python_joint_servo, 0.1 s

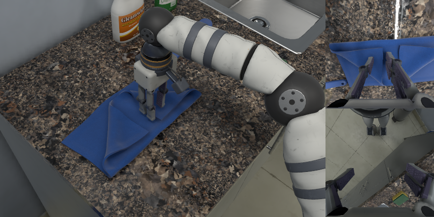R joints 161 4 97 78 -43 -106 85, 278 39 1087, 0 0 -100, 0 100 0, 120. L joints 152 10 -61 57 38 -87 -12, 438 505 951, 0 -1 -100, -68 74 0, 32. Torso joints 377. Camera -62 544 1578, 61 -7 -79, -5 -100 5
right.servo_j([2.806, 0.065, 1.690, 1.370, -0.751, -1.847, 1.479])
right.gripper.move(0.120)
left.servo_j([2.658, 0.178, -1.062, 0.994, 0.668, -1.523, -0.217])
left.gripper.move(0.032)
torso.move(0.377)

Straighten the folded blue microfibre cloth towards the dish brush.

right.servo_j([2.807, 0.064, 1.690, 1.369, -0.751, -1.847, 1.479])
left.servo_j([2.653, 0.175, -1.057, 1.012, 0.672, -1.504, -0.222])
